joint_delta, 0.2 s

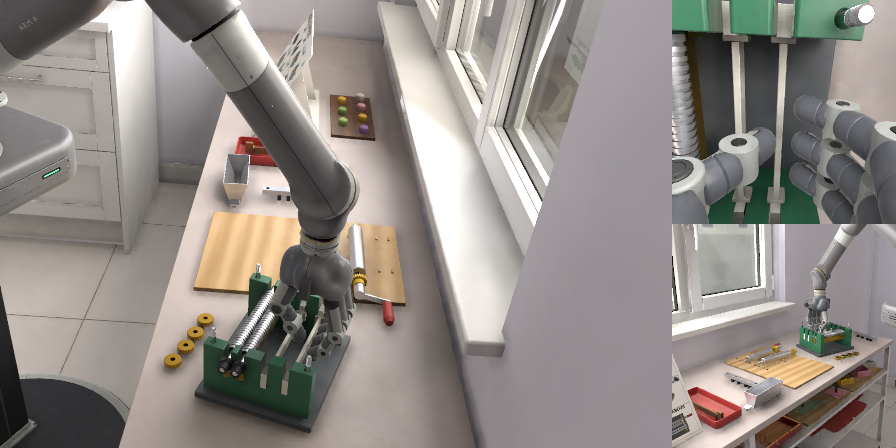R joints -16 47 1 95 -13 44 -3, 621 169 99, 0 0 -100, 99 16 0, 11, tips 0 -19 175, 30 16 178, 0 16 178, -30 17 178. Torso joints 781. Base. Camera 961 -597 858, -32 78 -54, 89 44 10

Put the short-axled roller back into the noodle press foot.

R500476500503495525492499t500500500i500500500m500500500r500500500
